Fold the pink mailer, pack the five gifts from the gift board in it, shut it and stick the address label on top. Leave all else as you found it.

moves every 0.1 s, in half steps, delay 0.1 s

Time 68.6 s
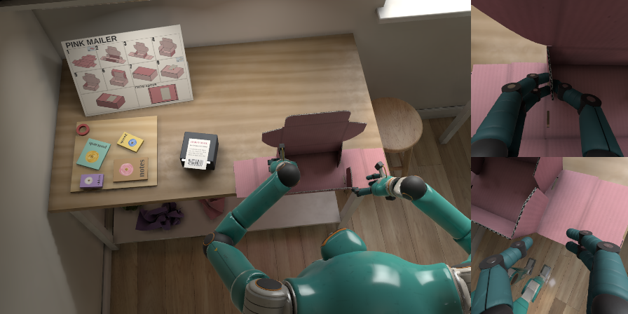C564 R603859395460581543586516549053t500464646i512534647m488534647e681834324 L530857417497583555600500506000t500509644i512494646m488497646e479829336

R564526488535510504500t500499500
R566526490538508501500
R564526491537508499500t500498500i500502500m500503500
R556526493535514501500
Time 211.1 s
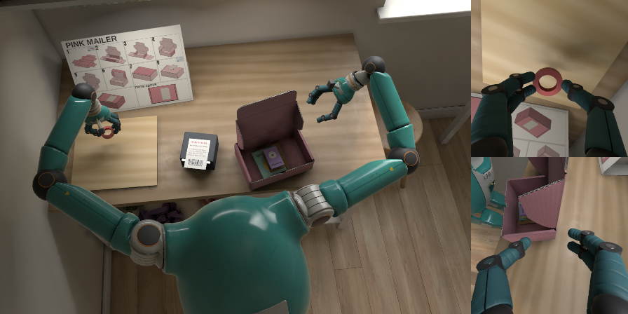C564 R561827453433572481472500596058t500462645i512537647m488537647e620811397 L382845442500600501406501465040t500527646i512470646m488471647e361789369

L600498456
L602498458
L600498459
L599498458
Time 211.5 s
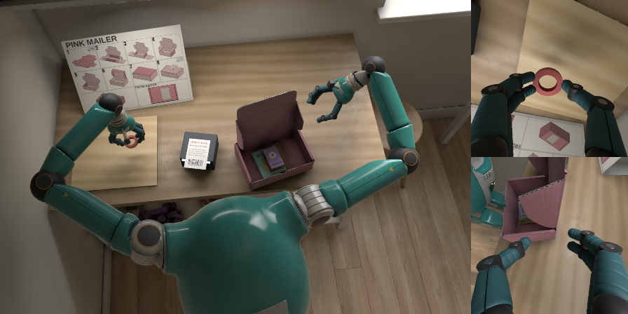C564 R561827453433572481472500596058t500462645i512537647m488537647e620811397 L406844431501600501406501465040t500527646i512470646m488471647e362788369

L599498458
L602500458e519492531
L602500458e526490538
L600498456e536490546
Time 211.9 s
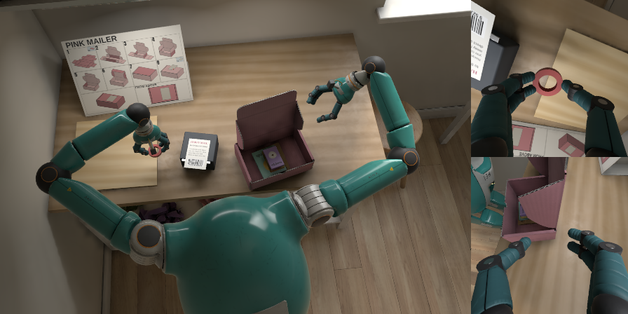C564 R561827453433572481472500596058t500462645i512537647m488537647e620810397 L426844423501600501406501465040t500527646i512470646m488471647e366786376

L599498455e541490549
L599496455
L598496456
L598496456
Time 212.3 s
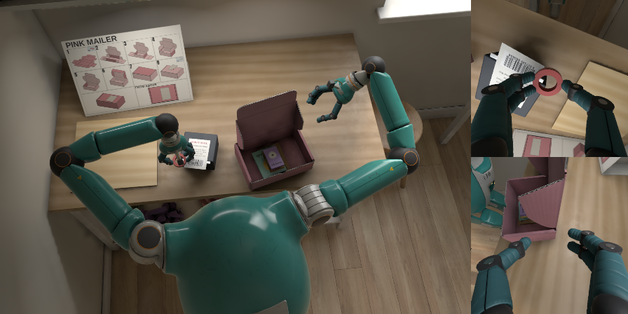C564 R561827453433572481472500596058t500462645i512537647m488537647e620810397 L448843413501600501406501465040t500527646i512470646m488471647e377784388

L600496456
L600498456e587482556
L602498461
L602496468500500500500
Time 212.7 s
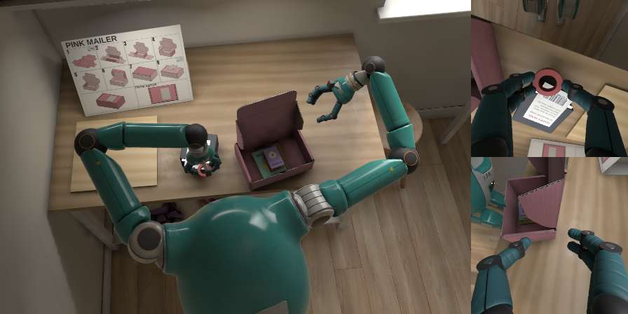C564 R561827453433572481472500596058t500462645i512537647m488537647e620810397 L470843403501600501406501465040t500527646i512470646m488471647e395781401

L604496482
L605498501
L602500519e599498524
L598502536e595502517
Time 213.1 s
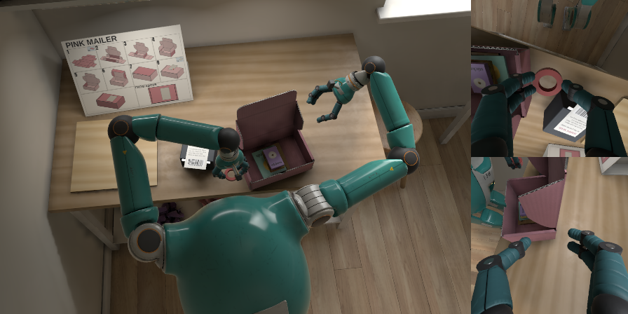C564 R561827453433572481472500596058t500462645i512537647m488537647e620811397 L493842403500600500406500465040t500527646i512470646m488471647e419779408

L596500545e590506511
L595498550e590508505
L593502554e588510500
L591506558e594512494
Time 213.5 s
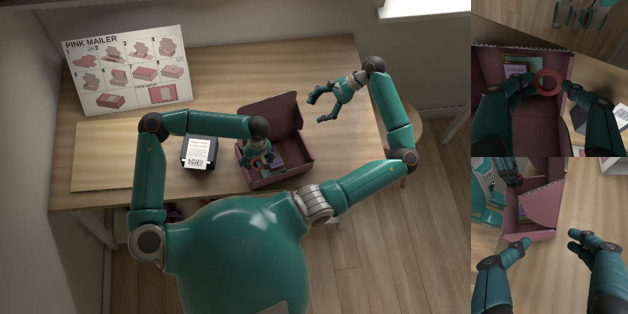C564 R561827453433572481472500596058t500462645i512537647m488537647e620811397 L514842413500600500407500465040t500527646i512470646m488471647e440781410

L570530555e574528496
L538566546e545542500
L512570532
L500544516
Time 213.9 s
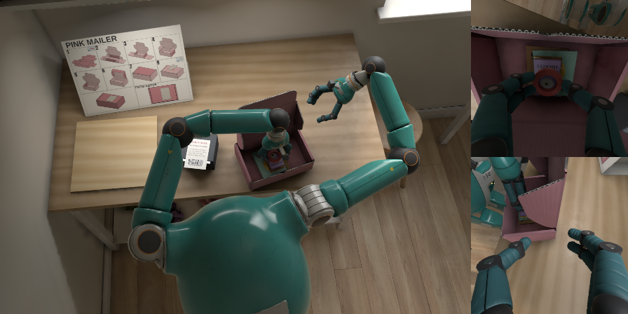C564 R561827453433572481472500596058t500462645i512537647m488537647e620811397 L524853423500600500406500465040t500527646i512470646m488471647e451788409

L498518504
hold
Lt500496499i500504499m500503499
Lt500501500i500500501m500500501
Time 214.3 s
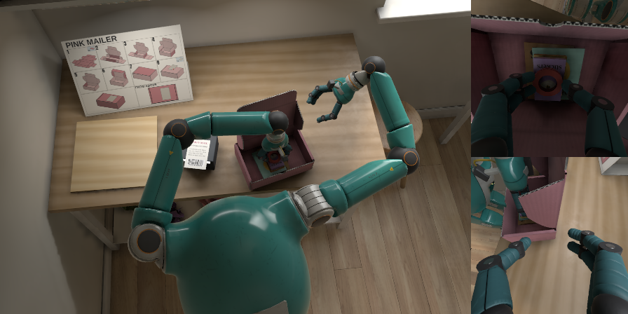C564 R561827453433572481472500596058t500462645i512537647m488537647e620810397 L524855423501600501406501465040t500527646i512470646m488471647e451790410

L500502500t500502500i500498500m500498500
Lt500502500i500497500m500497500
Lt500503500i500496500m500496500
Lt500509500i500493500m500493500
Lt500508500i500496500m500495500
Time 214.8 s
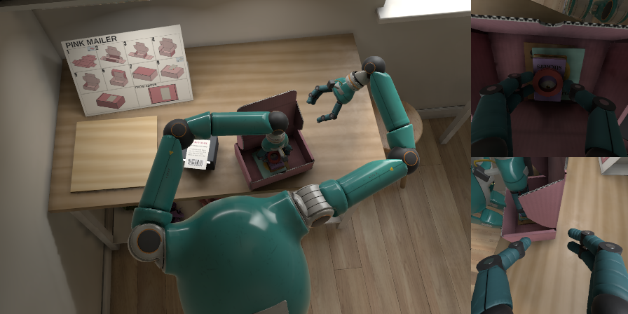C564 R561827453433572481472500596058t500462645i512537647m488537647e620811397 L524856423501600501406501465047t500531646i512466647m488467647e451790410

hold
hold
hold
L499478493
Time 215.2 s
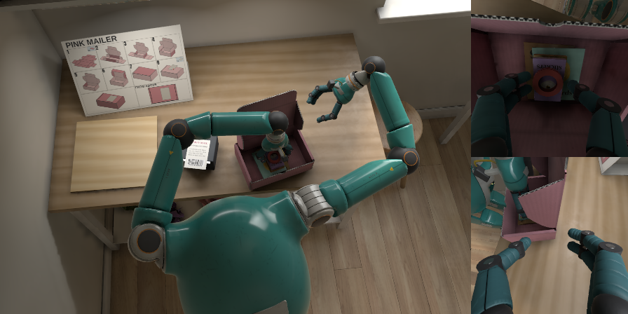C564 R561827453433572481472500596058t500462645i512537647m488537647e620811397 L524856423501600501406501465057t500538646i512463647m488463647e451790410

L497442481
L492422473501494501500
L485426465504482502500
L479438465506474500500t500498500i500501500m500501500e478446490
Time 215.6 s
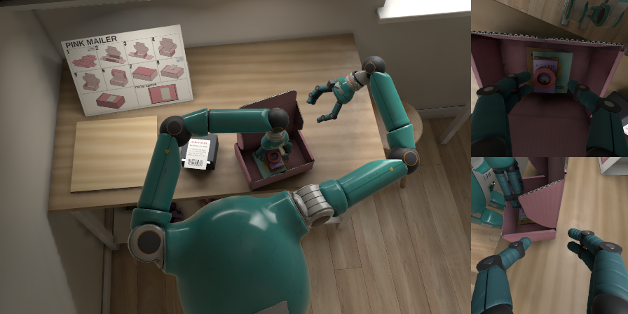C564 R561827453433572481472500596058t500462645i512537647m488537647e620811397 L522841418500600502409501459057t500538646i512463647m488463647e448781409

L478450469508468501500t500494499i500504499m500504499
L479460473510466502500t500498500i500501500m500501500
L480462475510468502500t500495500i500504500m500504500
L479462476508468501500t500500501i500500501m500500501
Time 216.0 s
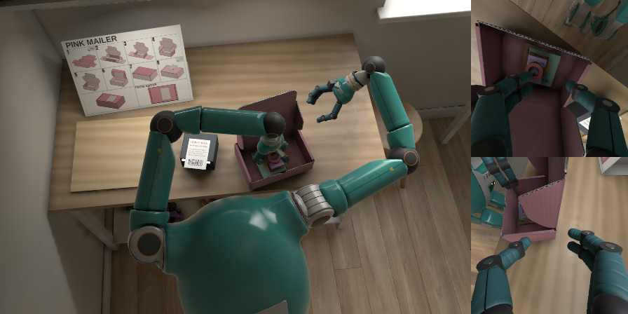C564 R561827453433572481472500596058t500462645i512537647m488537647e620810397 L518832412498600510421505438051t500534645i512465646m488465646e444771406

L479460476507466502500t500496500i500503500m500503500
L484470482506474500500t500499500i500503500
L494486490t500496499m500503499
L499498499t500501500m500502500
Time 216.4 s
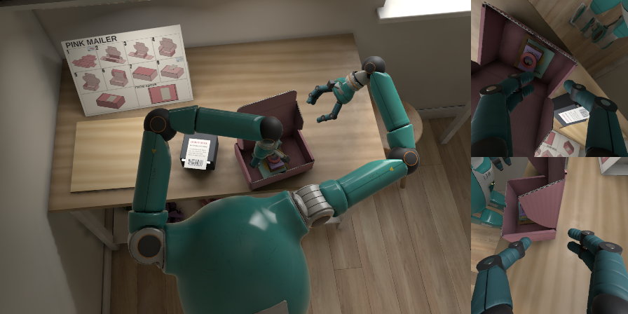C564 R561827453433572481472500596058t500462645i512537647m488537647e620810397 L514825408496599514434508425046t500531645i512468647m488468646e442765404

Lt500501500m500501500
hold
R500494500 L500494500501500501500
R500478500e496500504 L500480500e504508507
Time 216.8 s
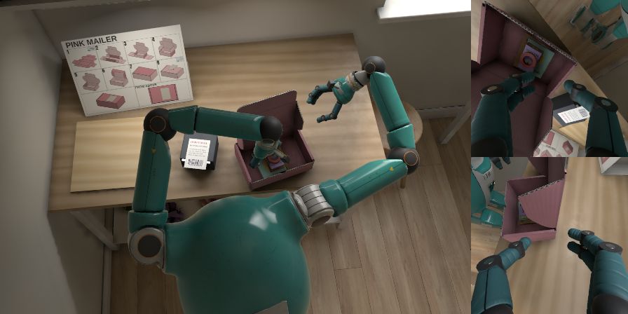C564 R561826453433572481472500596058t500462645i512537647m488537647e620810397 L514825408496599514434507426046t500532645i512469647m488469646e442765403

R501460499503500500500e494490505 L501462499501500501500e505508512
R500448500e493474504 L501450501e505494506
R499444499e493464504 L501444499e506486500
R499444499500500500500e493460504 L501446499e504482496
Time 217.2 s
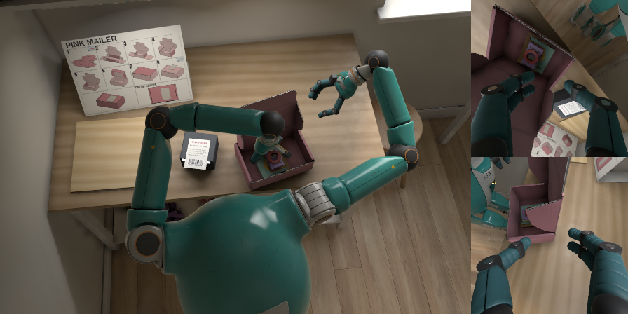C564 R561813453433572482472498596058t500462645i512537647m488537647e618805399 L515812408495599514434507426046t500532645i512469647m488469646e443764405

R500456500e493464501 L500456500e503484495
R501472501e492472499 L499470501e500490494
R500496503497500500500e490488501 L500492503499500499500e500506497
R499508501e494502502 L500504503e500516503
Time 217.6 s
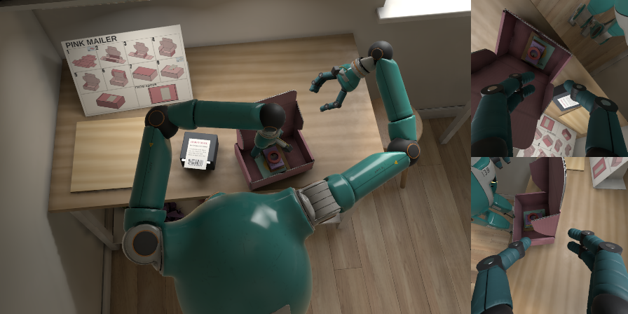C564 R561809453433572481472499596058t500462645i512537647m488537647e616799399 L515807408496599514434507426046t500532645i512469647m488469646e444762403

R499506501499500499500
hold
hold
R501498499
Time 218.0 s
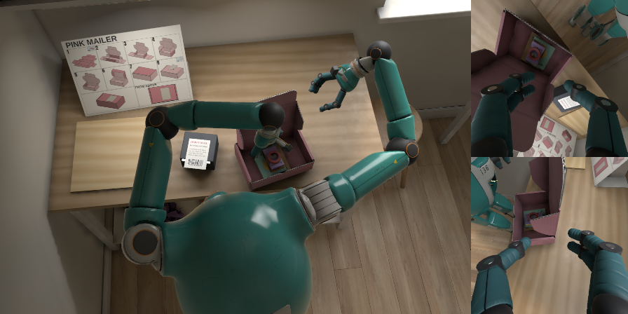C564 R560810453433572481472500596058t500462645i512537647m488537647e616800399 L515808408496599514434507425046t500532645i512469647m488469646e444764404

B498498501
L500500500 B494494503
B489488506
B484482509
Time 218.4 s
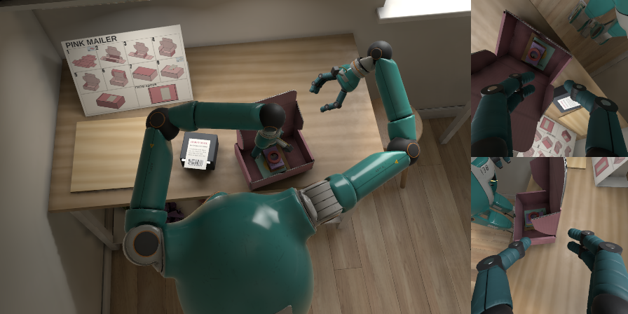C564 R562810452434572480471500596058t500462645i512537647m488537647e618800399 L516808407496599514434508425046t500532645i512469647m488469646e446764402

B479477512
B475474514
B472470515
B469467517
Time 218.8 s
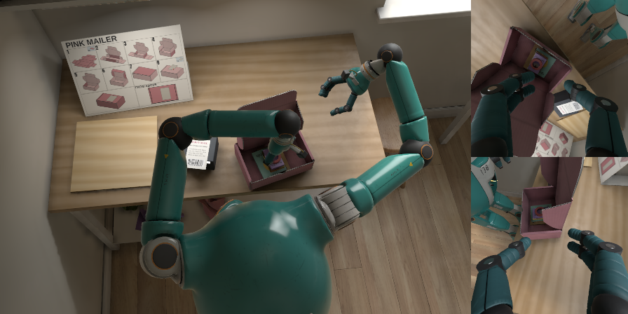C564 R571809448435572477467500594058t500462645i512537647m488537647e629800397 L527808401495599513438508422046t500532645i512469647m488469646e457764393

B468465518
B467464519
B467464519
B468465518
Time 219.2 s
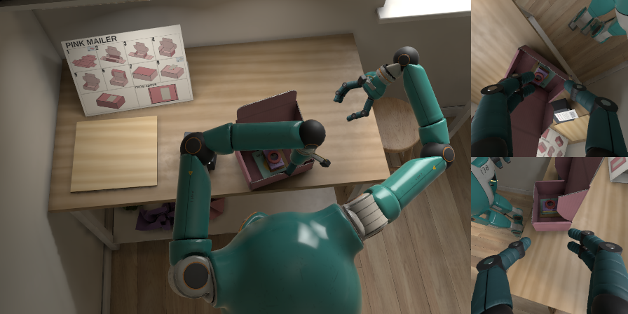C564 R584810443436572474461500592058t500462645i512537647m488537647e644800395 L542808393494599513442507419046t500532645i512469647m488469646e472764381

B469467517
B472470516
B475473514
B478477512
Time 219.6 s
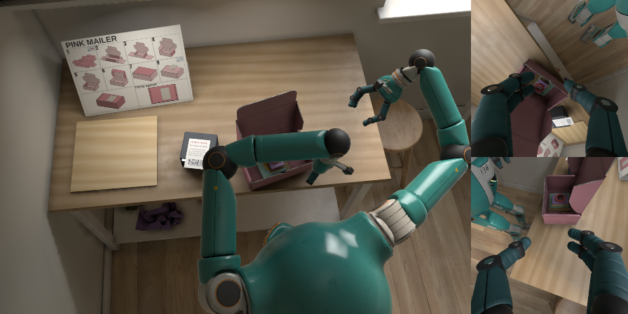C564 R594809439437572471457499590058t500462645i512537647m488537647e657800394 L556808387494599513446507416046t500532645i512469647m488469646e486764372

B482481510
B488486507
B493492504
hold
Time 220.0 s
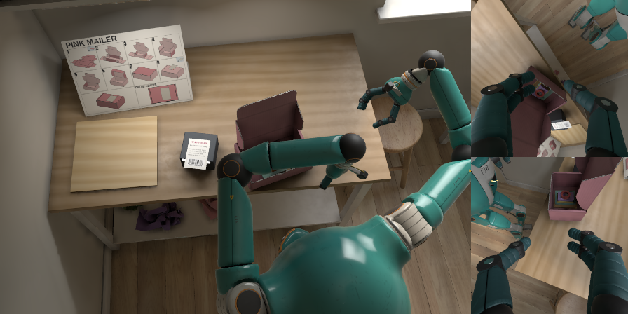C564 R600809437438572469455499589058t500462645i512537647m488537647e664800394 L563808385493599513448507415046t500532645i512469647m488469646e493764368

hold
hold
hold
hold
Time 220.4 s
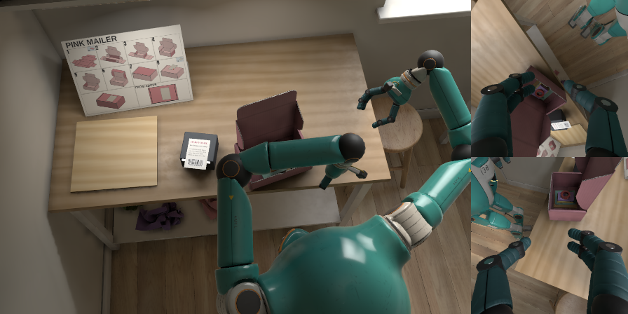C564 R599809437438572469455500589058t500462645i512537647m488537647e663800394 L562808385493599513448507415046t500532645i512469647m488469646e493764368

R476524518499500501500t500505500i500495500m500495500e491494511 L493486501511490498500e485474492
R451550538498500504500e474506525 L481472503522478494500e473448484
R442558546t500505500i500495500m500495500 L477466504524474494500e471452483
R441560545498502504500t500505500i500495500m500495500 L480466504524476494500e477466486
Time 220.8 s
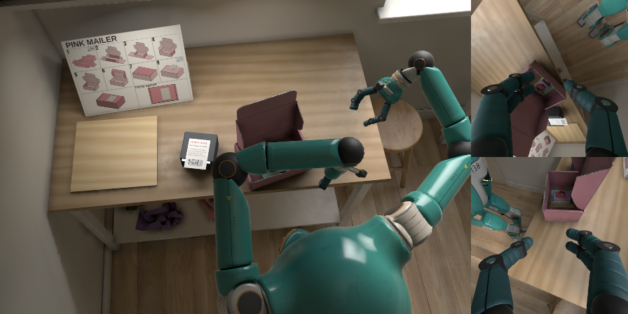C564 R591818444437571468455500589050t500466645i512533647m488533647e658802399 L559803385494597524460520411046t500532645i512469647m488469646e489756365

R444556542498502504500t500505500i500495500m500495500 L483464505526476493500e481466485
R444560539498502504500t500505500i500495500m500495500 L483466505526474493500
R444556539t500505500i500495500m500495500 L481466506524474494500
R441562539500502503500t500505500i500495500m500495500 L478468511524474494500e486462481
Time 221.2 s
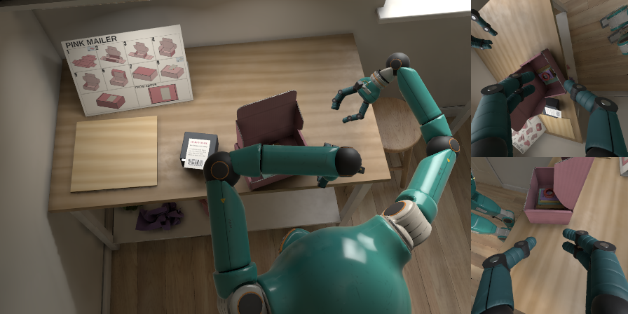C564 R579831452435568467455500589038t500472645i512527647m488527647e646809406 L555795387492591541479539410046t500532645i512469647m488469646e485749362

R439560543498502504500t500505500i500495500m500495500 L476468518527476495500e488446471
R442558543498500504500t500505500i500495500m500495500 L474470528524476494500e489458475
R444558542500500503500t500505500i500495500m500495500 L469472549524476494500
R442562540500502503500t500505500i500495500m500495500 L465476572524476494500
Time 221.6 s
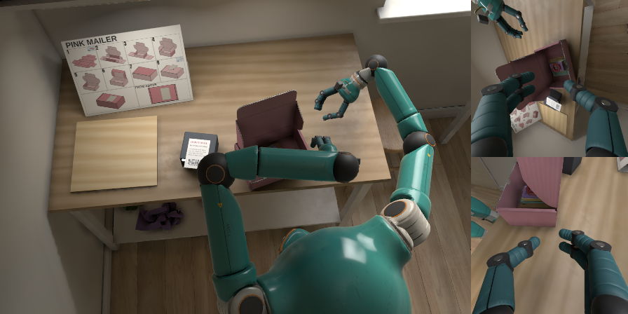C564 R565844462433566466455500589026t500478645i512521647m488521647e630814412 L549789394487582556497556418046t500532645i512469647m488469646e482741357

R435560539498502504500t500505500i500495500m500495500 L464480586520480496500
R427562533498502504500t500505500i500495500m500495500 L463486594516486497500
R414550515498502507500t500505500i500495500m500495500 L462490595513488497500
R407538497498502507500t500505500i500495500m500495500 L463490597513488497500e493510504
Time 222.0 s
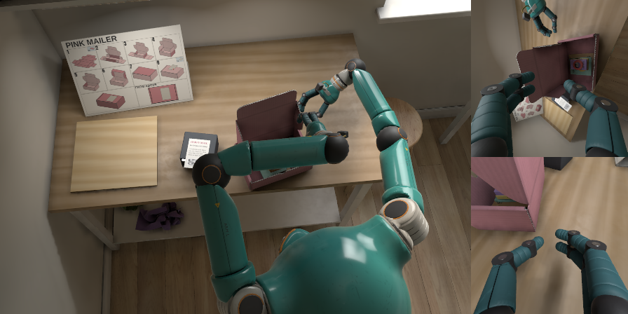C564 R546858468429561465456500590013t500485645i512515647m488515647e610815416 L540785417481574564511567426046t500532645i512469647m488469646e479744358

R403528482498502507500t500505500i500494500m500495500 L466490597516486497500
R405520472498502507500t500505500i500494500m500495500 L467488596516486497500
R422518460t500505500i500494500m500495500 L466492597514488498500
R442510458499502501500t500505500i500494500m500495500 L466494597514490498500
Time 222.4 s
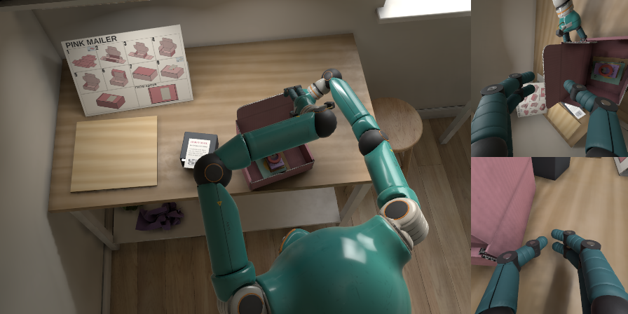C564 R529862462427558465457500590003t500490645i512509647m488510647e602820414 L533782436476568569518573434046t500532645i512469647m488469646e481747360

R469504471t500505500i500495500m500495500 L469500597511492498500
Rt500503499i500496499m500497499 L469510594507494499500
R500500500t500513494i500489495m500489495 L473530578
R500500500t500523486i500481489m500481490 L481542557
